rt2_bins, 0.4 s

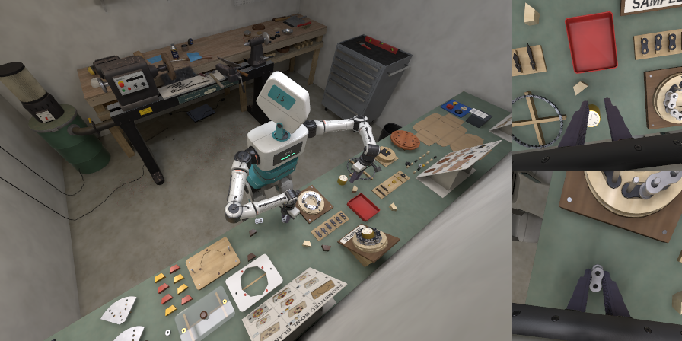R 361 -146 874, 0 0 -100, 99 16 0, 23. L 423 314 1007, 0 0 -100, 1 -100 0, 32. Base. Camera 757 -598 2095, -52 32 -79, 54 84 -1

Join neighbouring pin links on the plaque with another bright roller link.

0 128 129 166 128 128 128 219 128 128 128 128 128 128 191 128 128 128
